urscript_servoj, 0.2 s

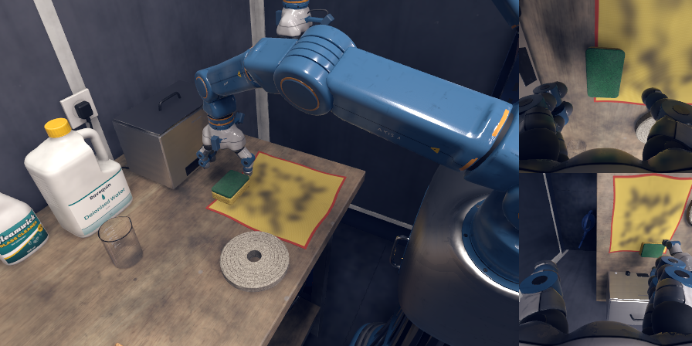R joints 0 38 12 76 -29 72 -70, 555 -161 312, 0 0 -100, 0 100 0, 115, tips 0 -72 116, 15 70 117, -15 70 117. L joints -7 74 5 49 -28 63 29, 630 60 103, 0 0 -100, -99 -12 0, 90, tips 0 57 116, 15 -56 117, -15 -56 117. Torso joints 312. Camera 162 608 647, 44 -64 -63, -85 -53 -5
servoj([-0.0062, 0.6686, 0.2078, 1.3245, -0.4983, 1.2637, -1.2184]) # right
rq_move(0) # right
set_thumb([0.000, -0.072, 0.116]) # right
set_index([0.015, 0.070, 0.117]) # right
set_middle([-0.015, 0.070, 0.117]) # right
servoj([-0.1151, 1.2917, 0.0922, 0.8605, -0.4911, 1.0990, 0.5137]) # left
rq_move(55) # left
set_thumb([0.000, 0.057, 0.116]) # left
set_index([0.015, -0.056, 0.117]) # left
set_middle([-0.015, -0.056, 0.117]) # left
set_torso([0.312])

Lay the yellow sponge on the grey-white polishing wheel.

servoj([-0.0056, 0.6693, 0.2078, 1.3234, -0.4980, 1.2642, -1.2192]) # right
servoj([-0.1089, 1.3247, 0.1081, 0.8304, -0.5106, 1.1007, 0.4062]) # left
